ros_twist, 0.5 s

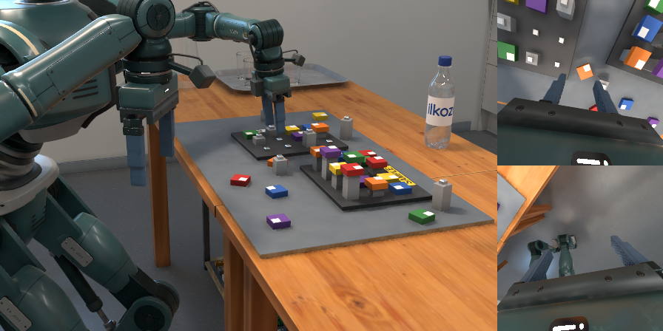R 355 -324 974, 0 0 -100, 0 -100 0, 110. L 421 303 848, 9 7 -99, 57 -82 0, 52. Base. Camera 678 -1183 1308, -20 92 -35, 98 21 0

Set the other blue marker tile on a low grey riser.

right_twist: {linear: {x: 0.000, y: 0.000, z: 0.000}, angular: {x: 0.00, y: 0.00, z: 0.00}}
right_gripper: {position: 0.110}
left_twist: {linear: {x: 0.058, y: -0.263, z: -0.044}, angular: {x: -0.09, y: 0.12, z: 0.08}}
left_gripper: {position: 0.052}
cmd_vel: {linear: {x: 0.000, y: 0.000}, angular: {z: 0.000}}
